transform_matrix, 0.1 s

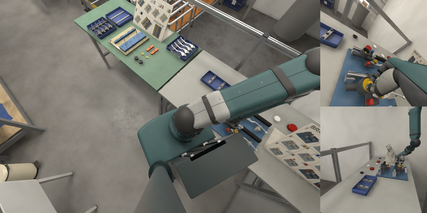R 1 -372 132, 0 0 -100, -19 -98 0, 1, tips 16 35 124, 16 58 126, 7 44 68. Base. Head -25 68. Camera -9 149 934, 34 -16 -93, -42 -91 0
matrix: 0.981 -0.194 -0.001 0.001 -0.194 -0.981 0.001 -0.372 -0.001 -0.001 -1.000 0.132; gripper: 0.001; thumb: 0.016 0.035 0.124; index: 0.016 0.058 0.126; middle: 0.007 0.044 0.068
base: 0.000 0.000 0.000
head: -0.437 1.188

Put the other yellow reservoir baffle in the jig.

matrix: 0.981 -0.195 -0.002 0.001 -0.195 -0.981 0.001 -0.372 -0.002 -0.001 -1.000 0.128; gripper: 0.000; thumb: 0.017 0.040 0.124; index: 0.016 0.054 0.124
